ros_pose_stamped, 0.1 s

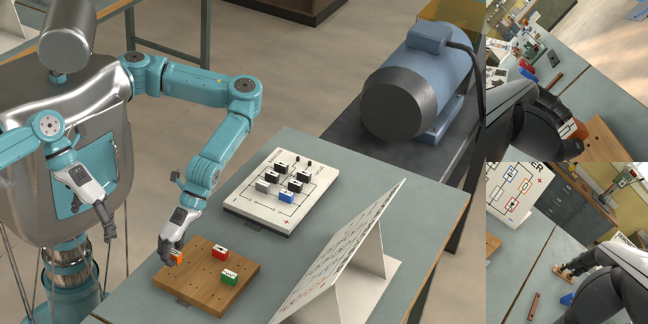R 402 -181 304, 0 0 -100, 100 0 0, 96, tips 15 -12 123, 21 106 124, 4 106 125. L 437 16 89, 0 0 -100, -17 99 0, 16, tips 15 -32 124, 22 -62 125, 4 -63 125. Base. Camera 1324 -829 1297, -50 62 -60, 75 66 5
right_pose: {position: {x: 0.4021, y: -0.1807, z: 0.3041}, orientation: {x: -0.707, y: -0.707, z: 0.000, w: 0.000}}
right_gripper: {position: 0.0960}
right_thumb: {thumb_x: 0.0151, thumb_y: -0.0119, thumb_z: 0.1231}
right_index: {index_x: 0.0212, index_y: 0.1056, index_z: 0.1243}
right_middle: {middle_x: 0.0040, middle_y: 0.1062, middle_z: 0.1253}
left_pose: {position: {x: 0.4372, y: 0.0161, z: 0.0892}, orientation: {x: -0.084, y: 0.996, z: 0.000, w: 0.001}}
left_gripper: {position: 0.0161}
left_thumb: {thumb_x: 0.0155, thumb_y: -0.0317, thumb_z: 0.1238}
left_index: {index_x: 0.0216, index_y: -0.0624, index_z: 0.1252}
left_middle: {middle_x: 0.0043, middle_y: -0.0631, middle_z: 0.1251}
base: {forward: 0.0000, left: 0.0000, turn_left: 0.000}

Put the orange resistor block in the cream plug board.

right_pose: {position: {x: 0.4021, y: -0.1804, z: 0.3043}, orientation: {x: -0.707, y: -0.707, z: 0.000, w: 0.000}}
left_pose: {position: {x: 0.4382, y: 0.0218, z: 0.0972}, orientation: {x: -0.084, y: 0.996, z: 0.000, w: 0.001}}
left_gripper: {position: 0.0016}
left_thumb: {thumb_x: 0.0165, thumb_y: -0.0454, thumb_z: 0.1198}
left_index: {index_x: 0.0209, index_y: -0.0521, index_z: 0.1220}
left_middle: {middle_x: 0.0046, middle_y: -0.0582, middle_z: 0.1233}
base: {forward: -0.0001, left: -0.0002, turn_left: 0.000}
